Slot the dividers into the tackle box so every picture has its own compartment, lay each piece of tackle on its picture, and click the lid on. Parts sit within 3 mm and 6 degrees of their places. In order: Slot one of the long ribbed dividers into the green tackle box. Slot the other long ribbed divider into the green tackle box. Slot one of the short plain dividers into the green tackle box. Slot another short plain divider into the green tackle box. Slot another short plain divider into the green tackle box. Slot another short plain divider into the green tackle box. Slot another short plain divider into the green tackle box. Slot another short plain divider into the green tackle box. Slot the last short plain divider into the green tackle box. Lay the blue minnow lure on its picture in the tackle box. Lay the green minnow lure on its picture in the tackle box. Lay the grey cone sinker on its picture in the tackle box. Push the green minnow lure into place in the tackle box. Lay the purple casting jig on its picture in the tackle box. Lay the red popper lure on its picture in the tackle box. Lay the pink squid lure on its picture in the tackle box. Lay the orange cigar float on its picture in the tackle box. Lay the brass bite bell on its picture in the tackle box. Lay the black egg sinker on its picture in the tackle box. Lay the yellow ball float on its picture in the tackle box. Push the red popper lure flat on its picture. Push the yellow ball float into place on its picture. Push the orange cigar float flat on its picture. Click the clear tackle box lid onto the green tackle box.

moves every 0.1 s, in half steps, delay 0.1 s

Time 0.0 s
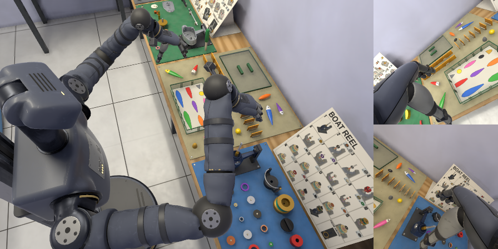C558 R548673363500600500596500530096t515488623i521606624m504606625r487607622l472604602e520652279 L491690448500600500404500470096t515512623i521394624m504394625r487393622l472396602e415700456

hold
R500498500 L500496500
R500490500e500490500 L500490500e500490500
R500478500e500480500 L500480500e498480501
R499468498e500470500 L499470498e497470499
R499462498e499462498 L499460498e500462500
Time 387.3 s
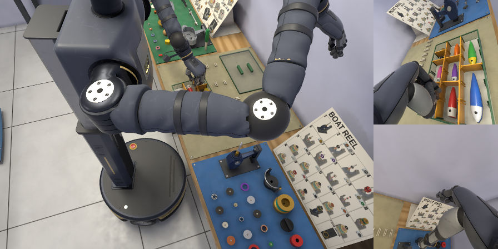C558 R592619385500600500600500500096t515488623i521606624m504606625r487607622l472604602e540598313 L517732445511599487423517562000t521456580i518453624m506457575r490460567l478461560e456644521

L491508486492500484500
L496506495
L499502498
hold
hold
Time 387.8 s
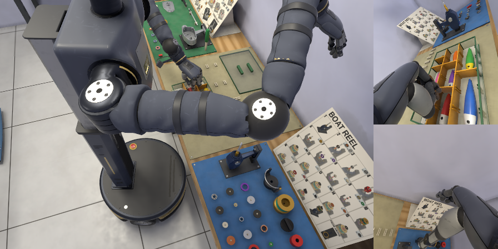C558 R592619385500600500600500500096t515488623i521606624m504606625r487607622l472604602e540598313 L516733442521596482426527561000t521456580i518453624m506457575r490460567l478461560e448648518

L497524499499498498500
L496544500
L496542500
L500526500
L502514499
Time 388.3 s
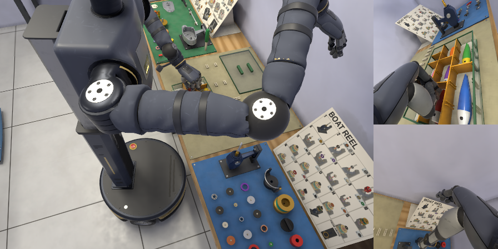C558 R592619385500600500600500500096t515488623i521606624m504606625r487607622l472604602e540598313 L515740442522596482425528560000t521456580i518453624m506457575r490460567l478461560e444655514

L501508502
hold
hold
hold
hold
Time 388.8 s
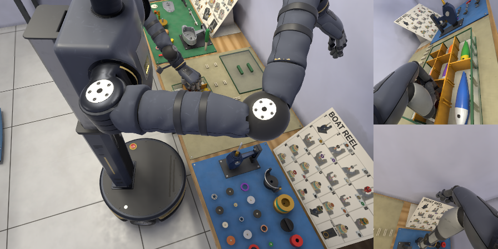C558 R592619385500600500600500500096t515488623i521606624m504606625r487607622l472604602e540598313 L515741442522596482425528560000t521456580i518453624m506457575r490460567l478461560e444656513

L500498500i499498501
L500494500
L500486500
L500476500
L500464500i500501500
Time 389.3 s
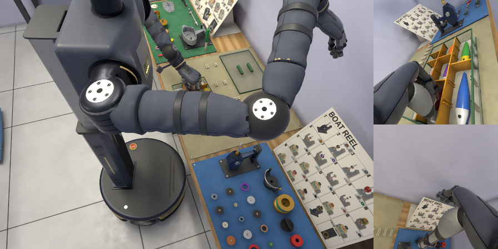C558 R592619385500600500600500500096t515488623i521606624m504606625r487607622l472604602e540598313 L515740442521596482425528560000t521456580i517451625m506457575r490460567l478461560e444654514

L502458499501500502500
L509464507506500511500
L516472520512502521500
L520480529517502528500e589440526
L519488533518500532500e563456514
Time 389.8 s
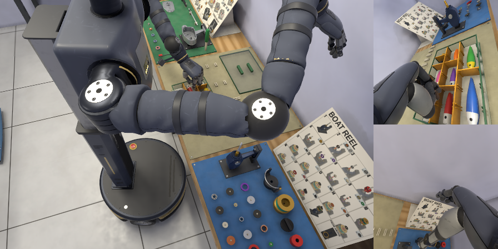C558 R592619385500600500600500500096t515488623i521606624m504606625r487607622l472604602e540598313 L517731445511599488423516562000t521456580i517453624m506457575r490460567l478461560e460640522

L517492532518500532500
L514492531518500530500
L517492532518502532500
L520496535520502535500
L520500531517500532500
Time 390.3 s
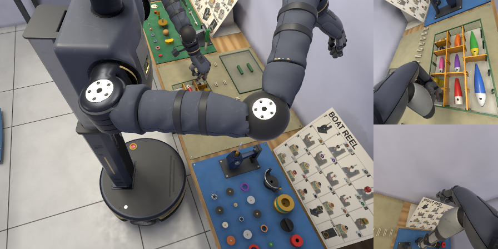C558 R592619385500600500600500500096t515488623i521606624m504606625r487607622l472604602e540598313 L520729454486599504423487562000t521456580i517453624m506457575r490460567l478461560e469636523

L515500522512500525500
L507498512508500514500
L502498506504500505500
hold
hold
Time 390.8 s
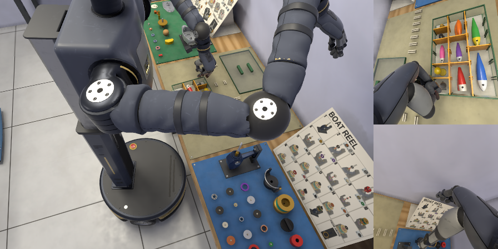C558 R592619385500600500600500500096t515488623i521606624m504606625r487607622l472604602e540598313 L523729460468594514428466560000t521456580i517453624m506457575r490460567l478461560e474639521

hold
L488502492502500499500
L472504483502502495500
L457508478495500482500
L450510476487500471500
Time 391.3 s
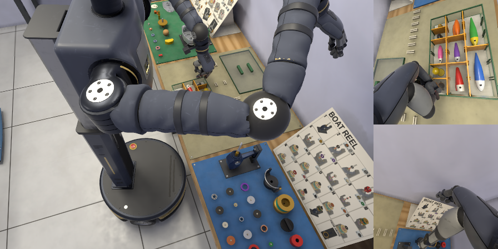C558 R592619385500600500600500500096t515488623i521606624m504606625r487607622l472604602e540598313 L520729458469594515428467561000t521456580i517453624m506457575r490460567l478461560e473639522

L459506481482500470500
L472504489483500472500
L483504494484500476500
L483506494484500476500
L483506494484500476500
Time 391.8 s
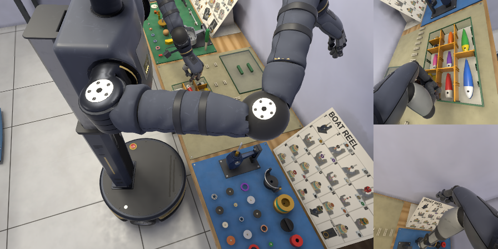C558 R592619385500600500600500500096t515488623i521606624m504606625r487607622l472604602e540598313 L512731453494600502422494563000t521456580i517453624m506457575r490460567l478461560e465633524

L483506494485500478500
L487504494486500480500
L487504494486500480500
L489504493487500482500e438524489
L490504495488500485500e430528484
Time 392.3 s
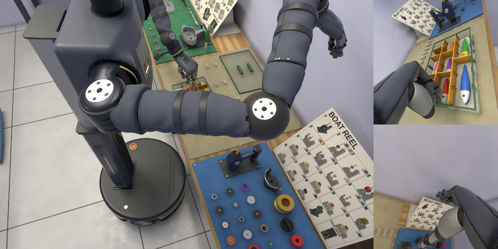C558 R592619385500600500600500500096t515488623i521606624m504606625r487607622l472604602e540598313 L509732451514598488424518562000t521456580i517453624m506457575r490460567l478461560e456635523

L492504501494500489500e448520486
L494502502e476508494
Le495502498
L502500499
hold
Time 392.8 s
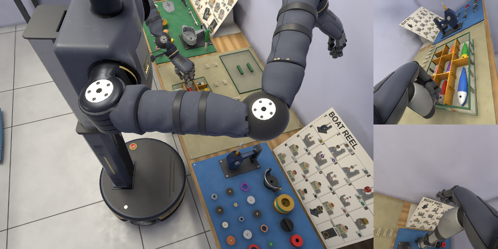C558 R592619385500600500600500500096t515488623i521606624m504606625r487607622l472604602e540598313 L507733451521596483425527561000t521456580i517453624m506457575r490460567l478461560e445638521

hold
L500512500
L500534500497498499500e479536484
L497538499e485536484
L497526499e499520492
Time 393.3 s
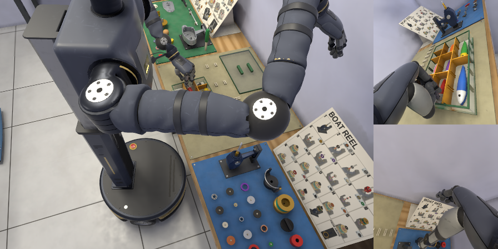C558 R592619385500600500600500500096t515488623i521606624m504606625r487607622l472604602e540598313 L507736451521596482425528560000t521456580i517453624m506457575r490460567l478461560e443642519

L500514500e504508499
L500508500e502506499
L500504500e500502500
L503500501e502500499
L505500502e500500500
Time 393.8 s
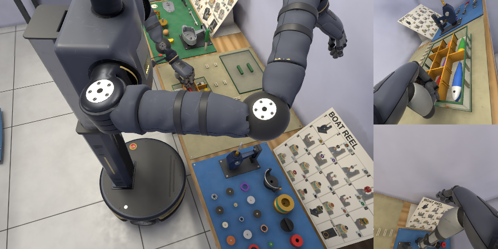C558 R592619385500600500600500500096t515488623i521606624m504606625r487607622l472604602e540598313 L507740451522596482425528560000t521456580i517453624m506457575r490460567l478461560e443645518

L505500502e502502499
Le503500501
hold
L500500500
hold
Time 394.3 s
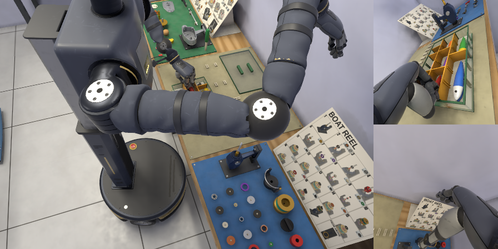C558 R592619385500600500600500500096t515488623i521606624m504606625r487607622l472604602e540598313 L508740451522596482425528560000t521456580i517453624m506457575r490460567l478461560e443645518

L500498500
L497496499
L497492499
L499488498
L500476500
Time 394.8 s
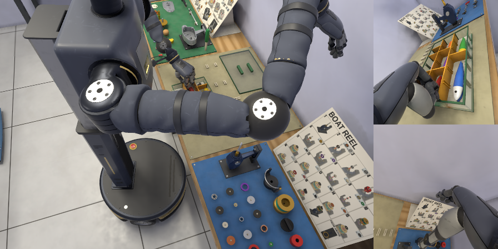C558 R592619385500600500600500500096t515488623i521606624m504606625r487607622l472604602e540598313 L508740451522596482425528560000t521456580i517453624m506457575r490460567l478461560e443645518

L500464500
L506464500504500505500
L513476501506500511500
L517484504508502514500
L517488506511502517500
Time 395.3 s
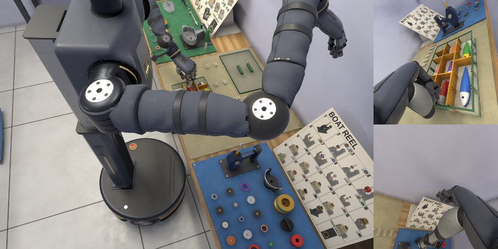C558 R592619385500600500600500500096t515488623i521606624m504606625r487607622l472604602e540598313 L509732451518597484424524560000t521456580i517453624m506457575r490460567l478461560e450637522

L516488509511500517500
L517490511512500519500
L519492510512500519500
L521494509512500519500
L521496509512500519500
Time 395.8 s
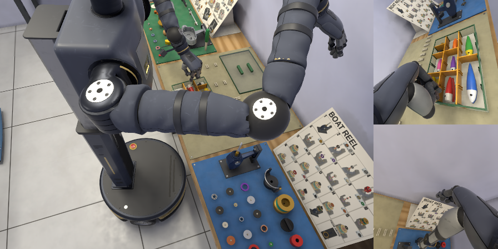C558 R592619385500600500600500500096t515488623i521606624m504606625r487607622l472604602e540598313 L514730454500600495422503563000t521456580i517453624m506457575r490460567l478461560e464631524

L521496509512502519500
L521496511512502521500
L528498513515500528500
L533498513517500532500
L530498510514502527500
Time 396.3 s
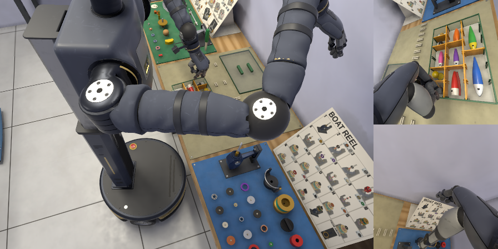C558 R592619385500600500600500500096t515488623i521606624m504606625r487607622l472604602e540598313 L519729458482598506424482562000t521456580i517453624m506457575r490460567l478461560e469633524

L520500507512502519500
L510500503506500511500
hold
hold
hold
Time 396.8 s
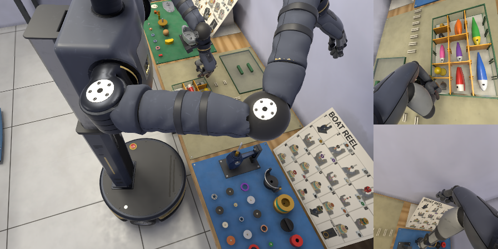C558 R592619385500600500600500500096t515488623i521606624m504606625r487607622l472604602e540598313 L523729460467593514428466561000t521456580i517453624m506457575r490460567l478461560e475638521

L497500497501500491500
L491500493503502480500
L482502487505504468500
L477504483503504458500
L476504481497502458500e457498506
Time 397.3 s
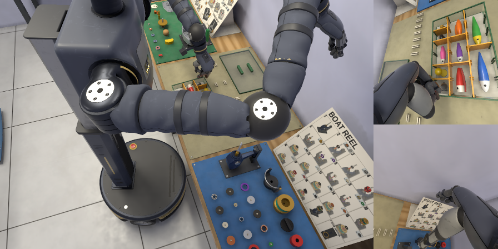C558 R592619385500600500600500500096t515488623i521606624m504606625r487607622l472604602e540598313 L521729458484597517424477561000t521456580i517453624m506457575r490460567l478461560e470637523

L478506483488502462500e455500504
L479508484483502466500e453504501
L481508484478504470500e452506499
L482510487473504478500
L485512489466504485500
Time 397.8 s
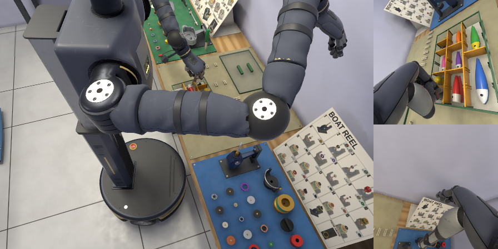C558 R592619385500600500600500500096t515488623i521606624m504606625r487607622l472604602e540598313 L517731453516599502423511563000t521456580i517453624m506457575r490460567l478461560e458637523

L489508487469502491500
L488508496478502498500
L493506503
L497504503497500499500
hold
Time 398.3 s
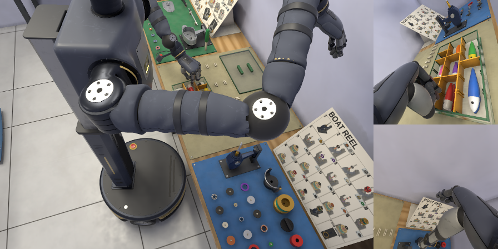C558 R592619385500600500600500500096t515488623i521606624m504606625r487607622l472604602e540598313 L514733451520596483425527561000t521456580i517453624m506457575r490460567l478461560e446642520

hold
hold
hold
L499516498
L499532496
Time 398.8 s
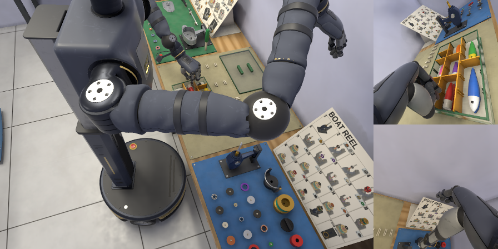C558 R592619385500600500600500500096t515488623i521606624m504606625r487607622l472604602e540598313 L514733451521596483425527561000t521456580i517453624m506457575r490460567l478461560e445643520

L499530498
L498520501
L500510500
L499506498
L497502499
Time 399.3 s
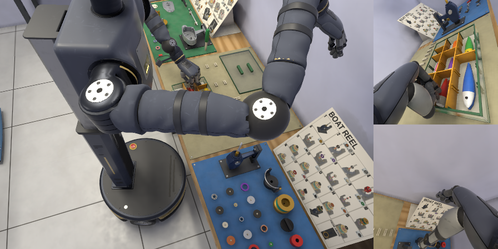C558 R592619385500600500600500500096t515488623i521606624m504606625r487607622l472604602e540598313 L514739450521596483425527561000t521456580i517453624m506457575r490460567l478461560e442649516

L493500498
L490500497
L490502495i500499500
L492502495
L492502497i500498501
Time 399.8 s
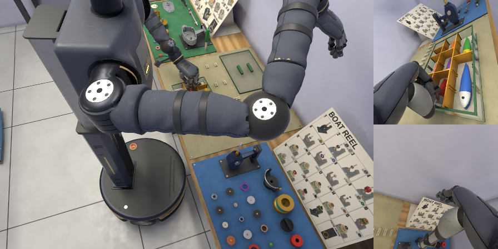C558 R592619385500600500600500500096t515488623i521606624m504606625r487607622l472604602e540598313 L512739450521596483425527561000t521456580i517453624m506457575r490460567l478461560e440649516

hold
hold
L500498500i499497501
L500496500
L500494500
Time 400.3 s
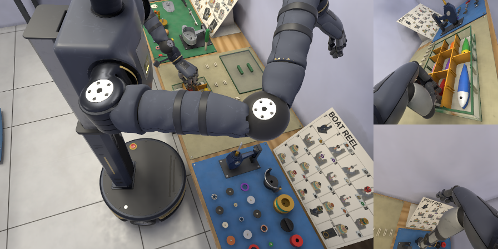C558 R592619385500600500600500500096t515488623i521606624m504606625r487607622l472604602e540598313 L511739449521596483425527561000t521456580i517452625m506457575r490460567l478461560e440649516

L500488500i500501500
L500474500e516474515
L503462497e533460524
L510466498503500507500
L515478505508500516500
